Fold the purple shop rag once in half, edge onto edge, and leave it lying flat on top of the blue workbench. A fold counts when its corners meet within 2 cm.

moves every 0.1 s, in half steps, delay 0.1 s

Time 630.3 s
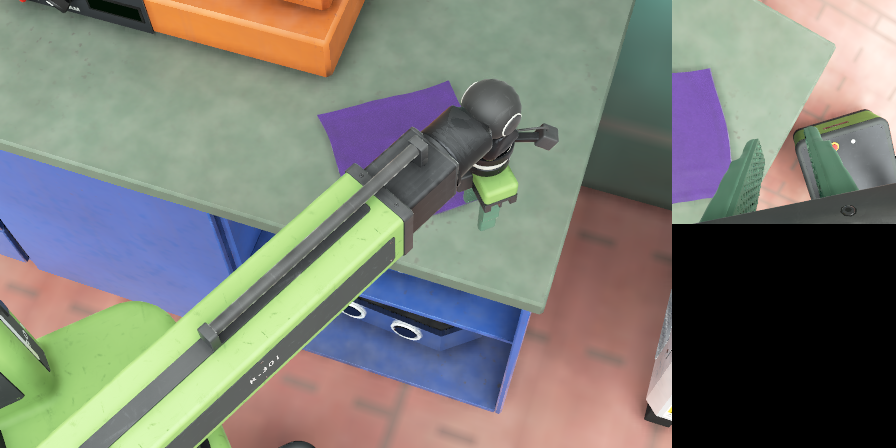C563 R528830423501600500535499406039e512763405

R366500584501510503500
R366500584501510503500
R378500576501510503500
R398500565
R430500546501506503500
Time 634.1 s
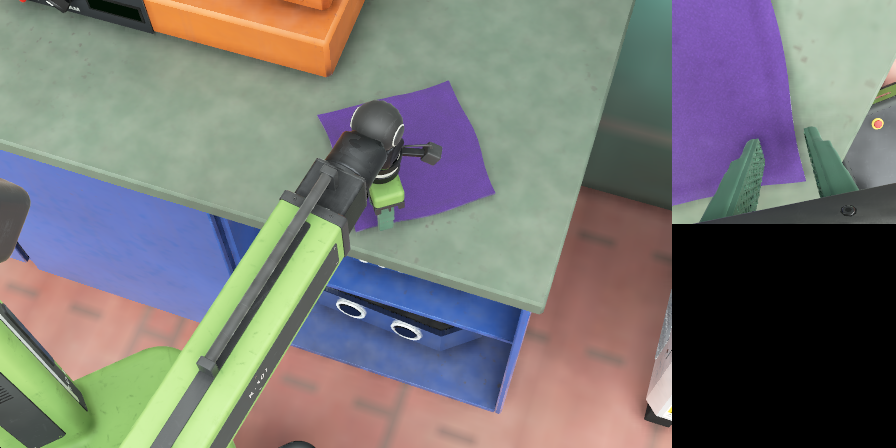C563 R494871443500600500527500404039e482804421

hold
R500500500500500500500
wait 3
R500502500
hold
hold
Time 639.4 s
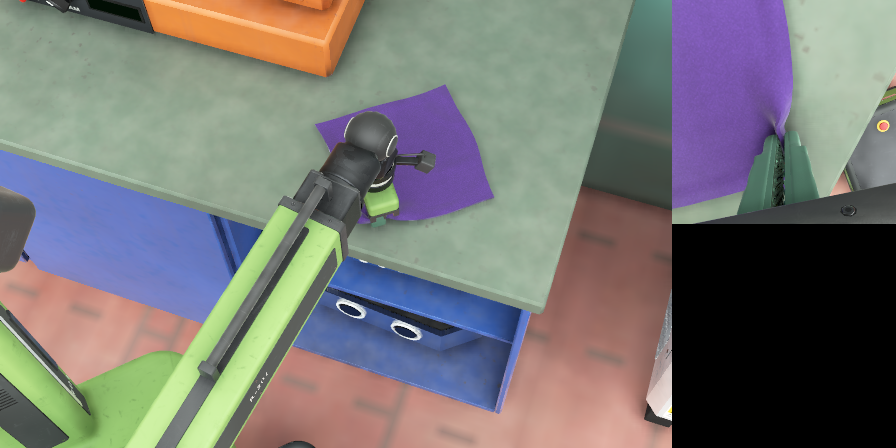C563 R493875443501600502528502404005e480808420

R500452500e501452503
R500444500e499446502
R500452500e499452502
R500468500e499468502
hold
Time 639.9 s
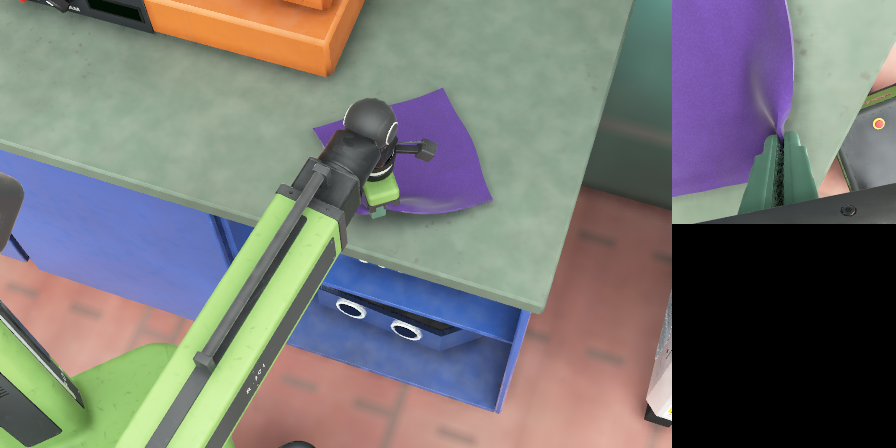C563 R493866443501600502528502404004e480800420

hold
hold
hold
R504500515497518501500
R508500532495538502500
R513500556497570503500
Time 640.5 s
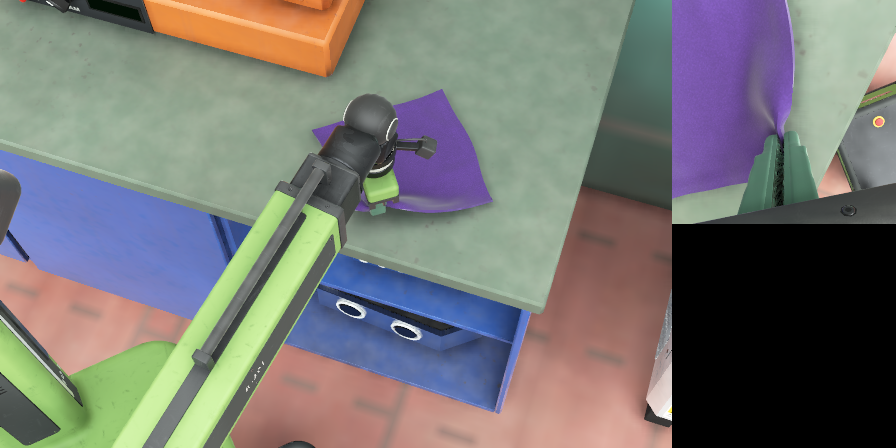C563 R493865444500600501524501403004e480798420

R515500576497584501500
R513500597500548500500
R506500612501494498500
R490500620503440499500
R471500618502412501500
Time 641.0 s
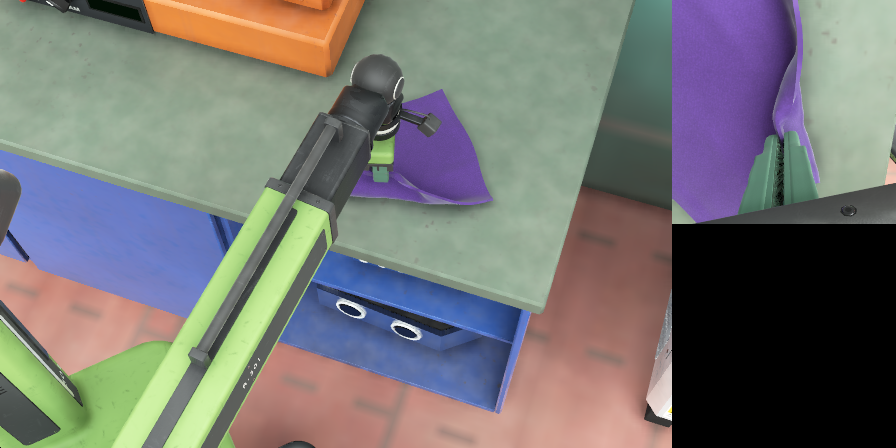C563 R495865460500600499497499400004e484798436

R444500609502410501500
R426500596500426500500
R406500581502472501500
R401500564502514501500
R422500540502528501500
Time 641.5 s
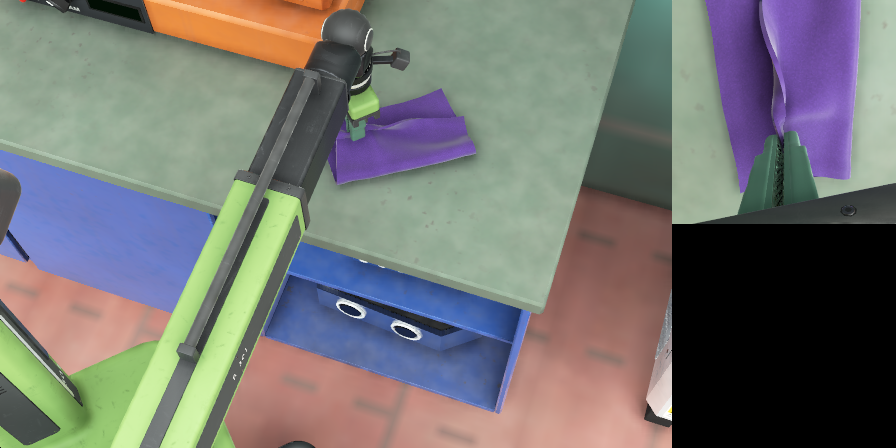C563 R485865479500600499541499409004e476798456

R454500521502522501500
hold
hold
hold
hold
hold
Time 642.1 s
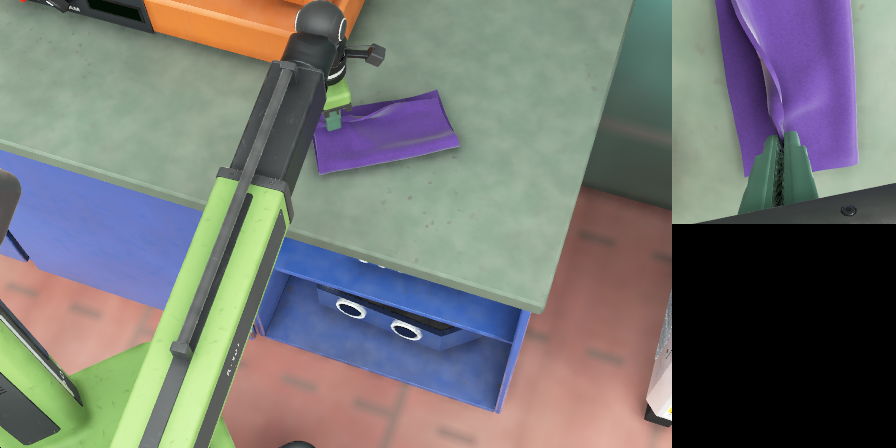C563 R475865484500600500529500404004e467798460

R516500498500484500500
R531500494497466501500
R554500486497446501500
R566500474500440500500
R567500455500470500500
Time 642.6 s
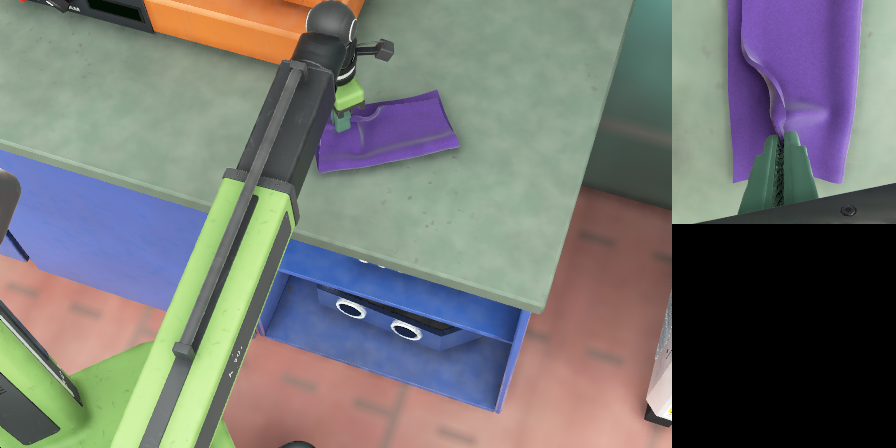C563 R480865483500600499546500411004e471798460

R558500436501512498500
R543500421498550499500
R527500412498572499500
R510500406500584500500
R497500405500588500500
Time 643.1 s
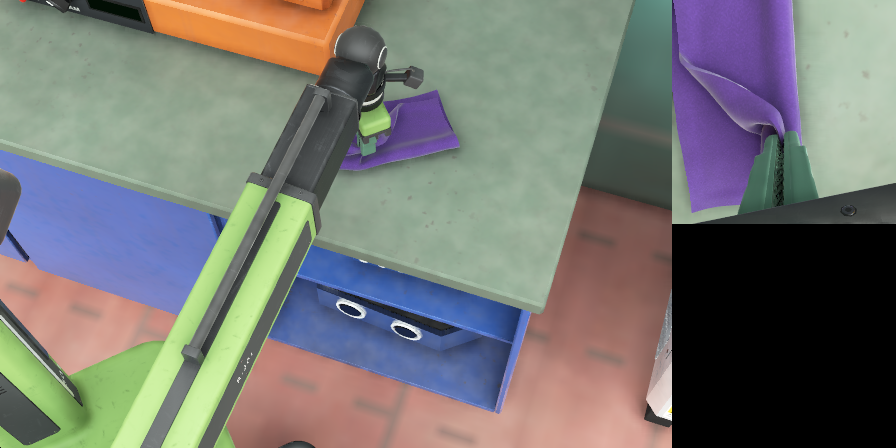C563 R489865470500600500531500405004e479798449

R488500408500568500500
R481500409498538499500
R478500410498500499500
R475500411498472499500
R479500423500462500500
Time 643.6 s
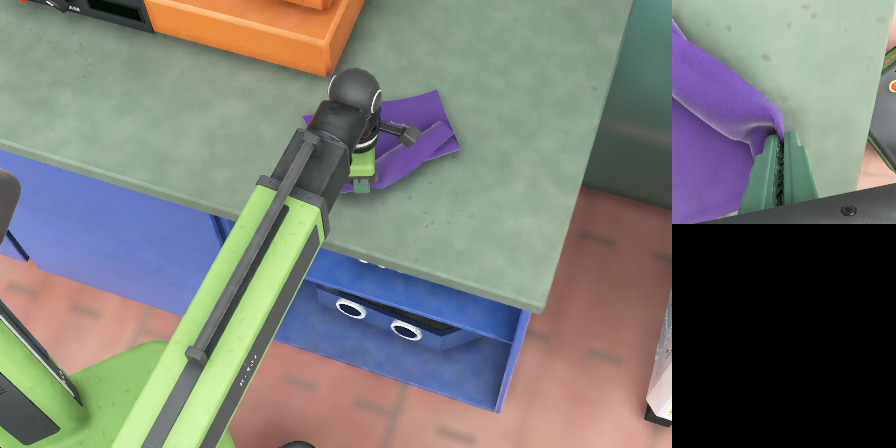C563 R487865451500600500501500400004e476798431

R482500440499464502500
R488500462497474501500
hold
hold
hold
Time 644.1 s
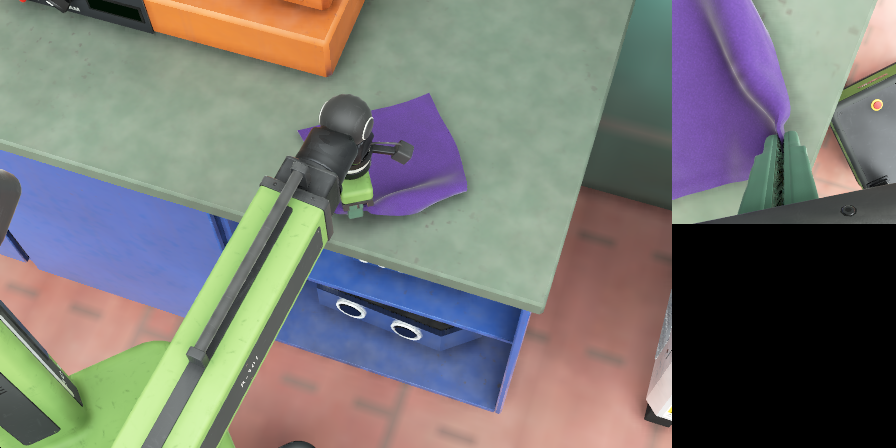C563 R484865442500600499520499402004e473798420

hold
R501500503
R508500517502506501500
R515500535503518499500
R526500561503550499500
R531500585503572499500
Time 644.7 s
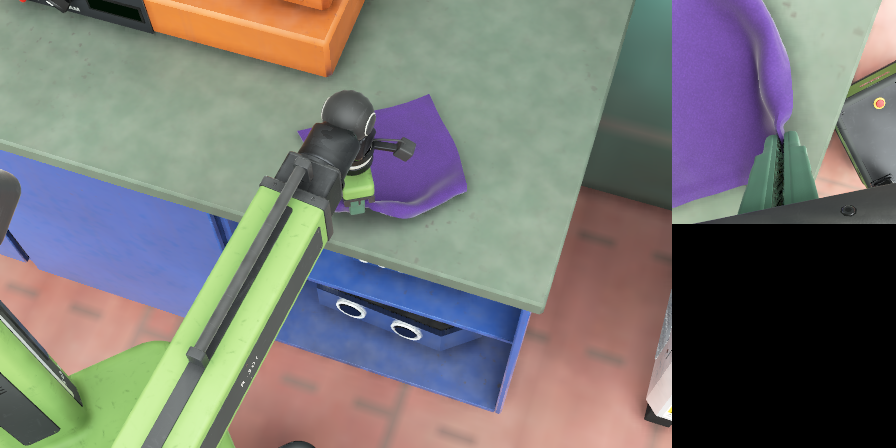C563 R485865445500600500515500401004e474798421

R530500607502542501500
R521500622502490501500
R499500628502436501500
R473500628503410499500
R441500616501410498500
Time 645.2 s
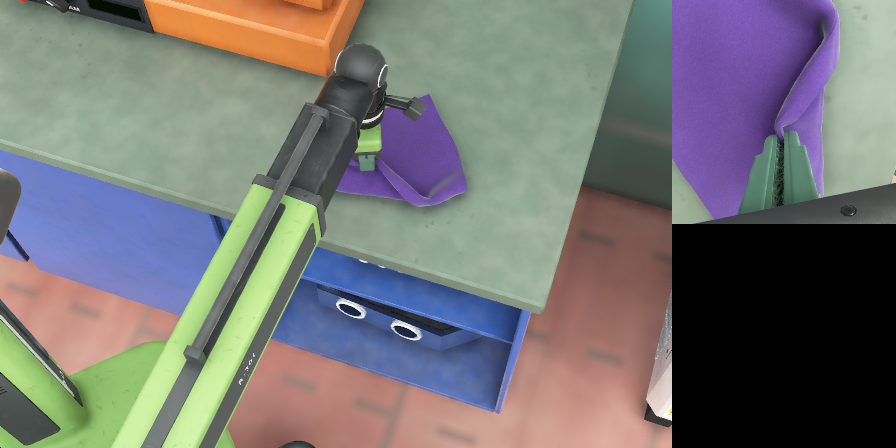C563 R489865466500600500511500401004e479798441

R415500601501428498500
R393500580502472501500
R387500560502514501500
R412500536502530501500
R448500519
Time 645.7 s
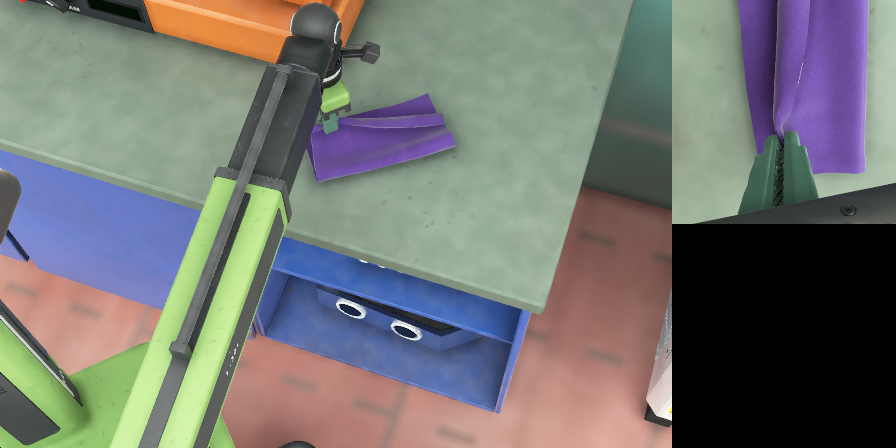C563 R471865484501600500538500407004e466798459

hold
hold
hold
hold
hold
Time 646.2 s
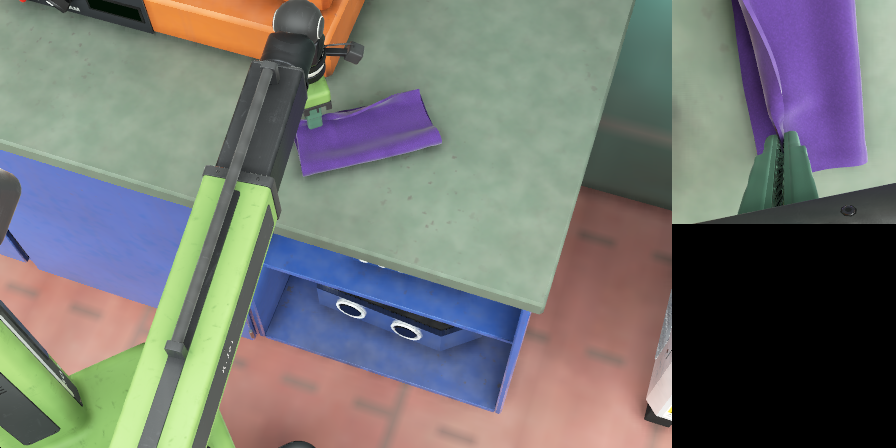C563 R467865485500600501531500405004e460798461

hold
R500506500
R500518500e502518501
R500534500e502534501
R500542500e502544501
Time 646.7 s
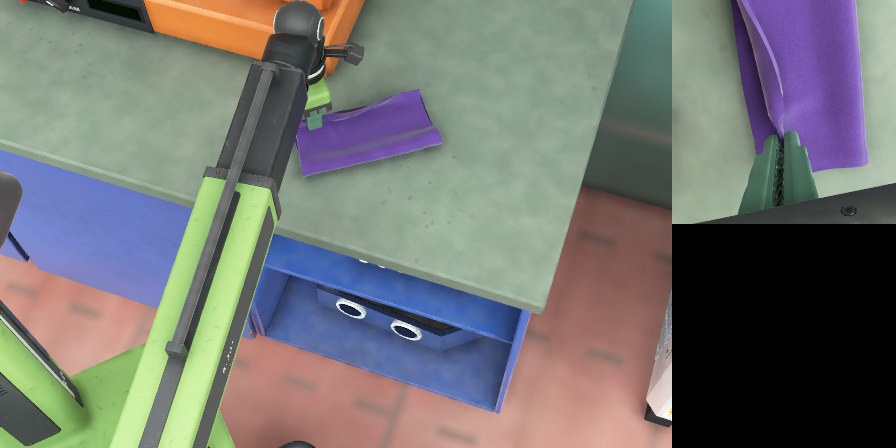C563 R467866485500600501531500405004e460799461

R500540500e502540501
R500526500
hold
hold
hold
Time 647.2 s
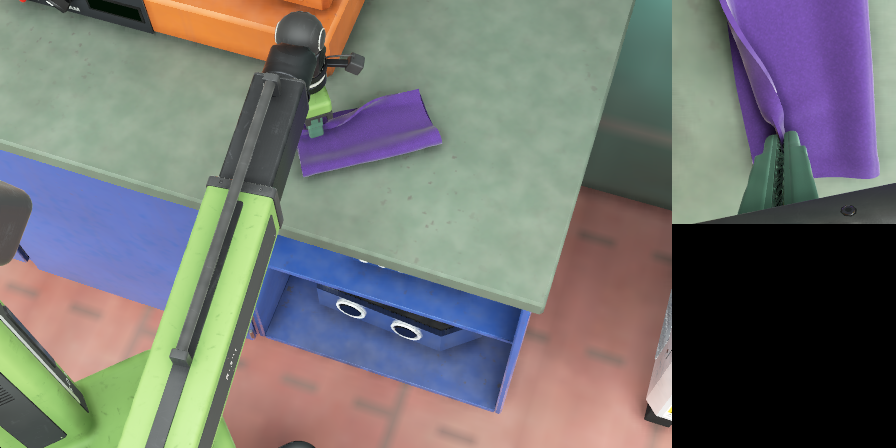C563 R467872485500600501531500405004e460805461

R500502500500500500540
R500502500500500500540
R500500500500500500540
R500500500500500500534
hold
hold
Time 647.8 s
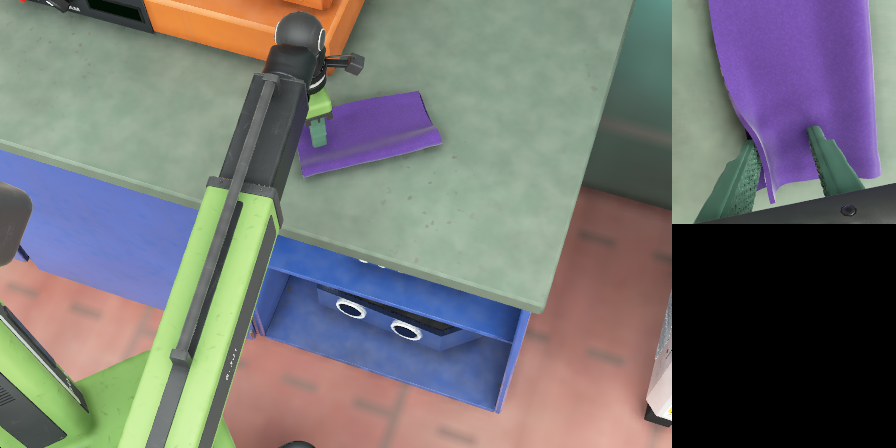C563 R467873485500600501531500405051e460806461

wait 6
R500498500
R500492500
R500482500e502482501
R500468500e502468501
R500454500e502456501
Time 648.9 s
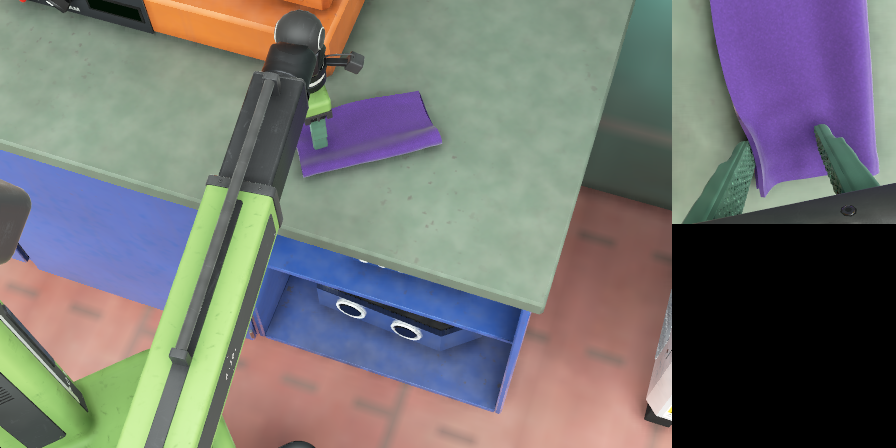C563 R467871485500600501531500405056e460805461

R500440500e502446501
R500428500e502440501
R500424500e502438501
R500424500e502438501
R502424501e502438501
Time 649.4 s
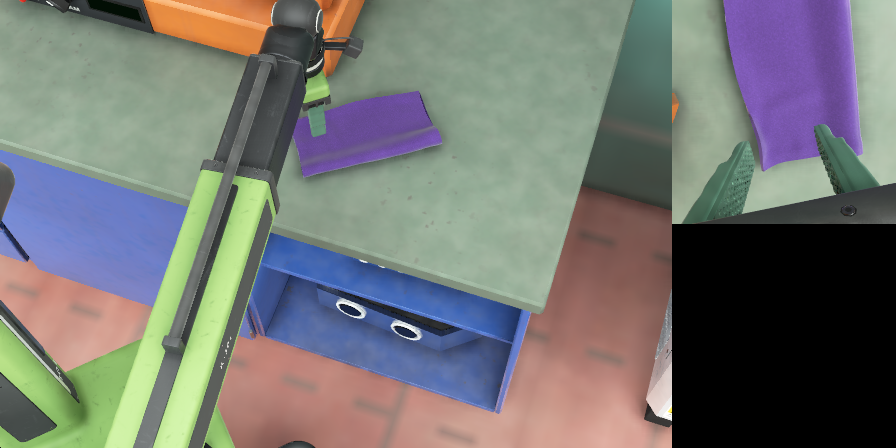C563 R467860485500600501531500405056e460794461

R502426501e502438501
R500424500e502438501
R500424500e502438501
R500424500e502438501
R500426500e502438501
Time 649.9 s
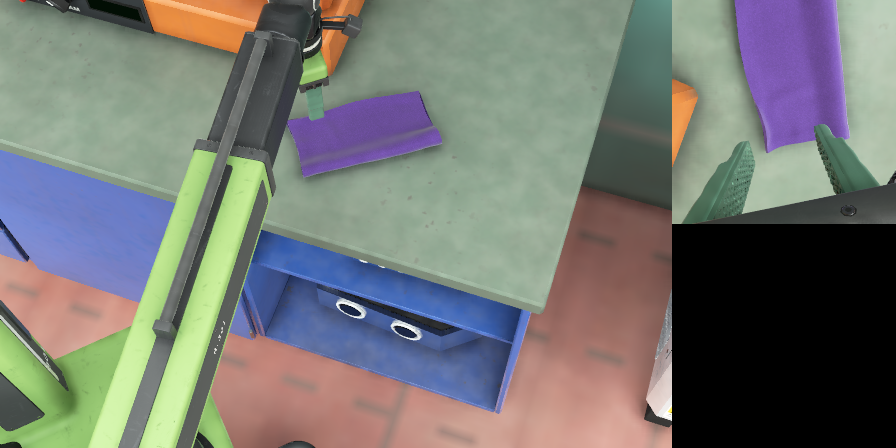C563 R467848485500600501531500405056e460782461

R500426500e502438501
R500424500e502438501
R500424500e502438501
R500426500e502438501
R500428500e502438501
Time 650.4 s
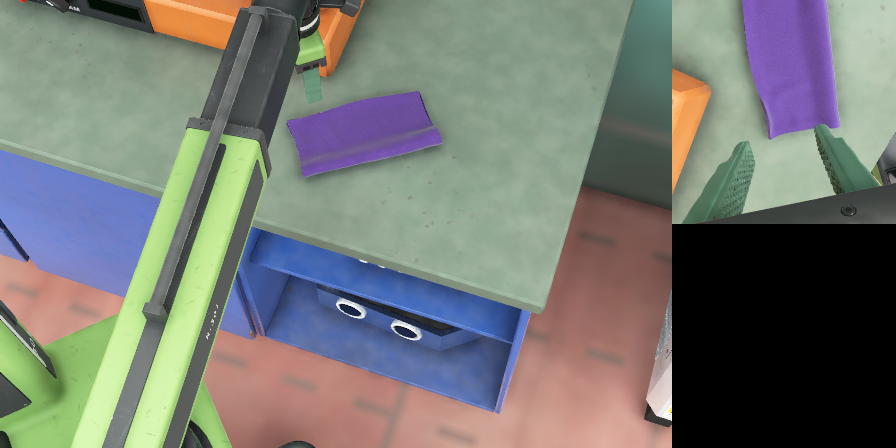C563 R467835485500600501531500405056e460769461

R500436500e502438501
R500450500e502450501
R500468500e502468501
hold
hold
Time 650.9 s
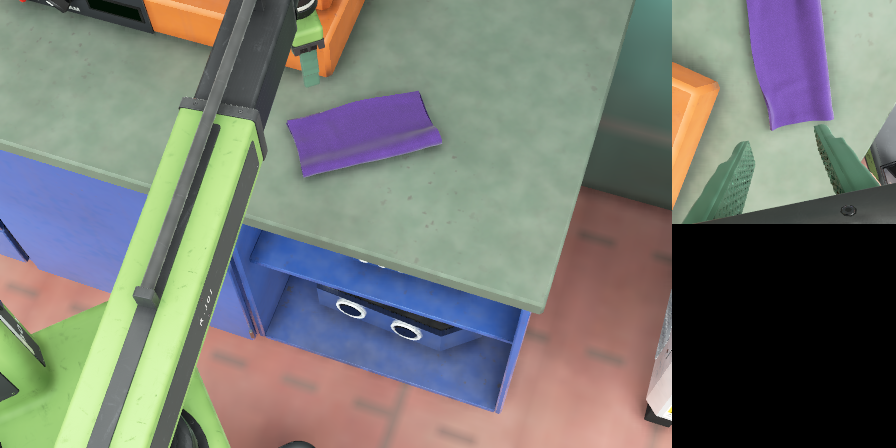C563 R467825485500600501531500405056e460759461

hold
hold
hold
hold
hold
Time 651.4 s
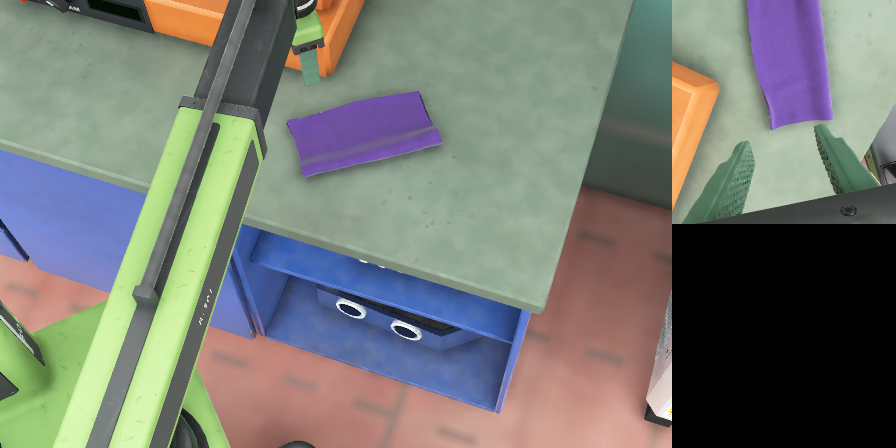C563 R467825485500600501531500405056e460758461

hold
hold
hold
hold
hold
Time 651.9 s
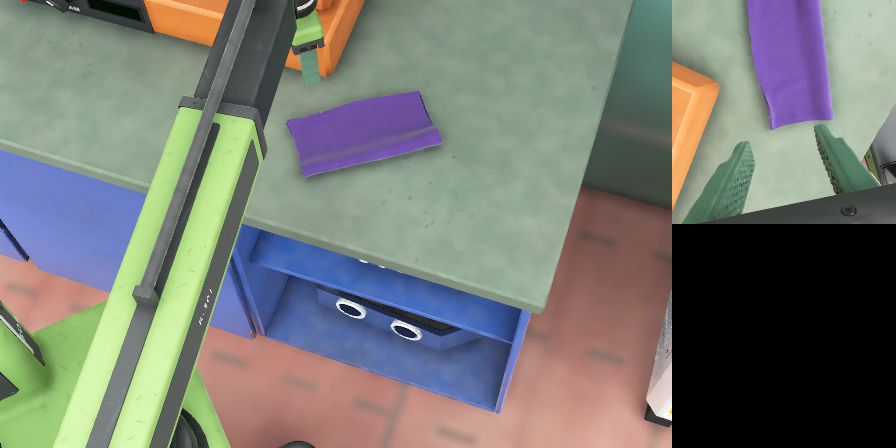C563 R467825485500600501531500405056e460758461

done
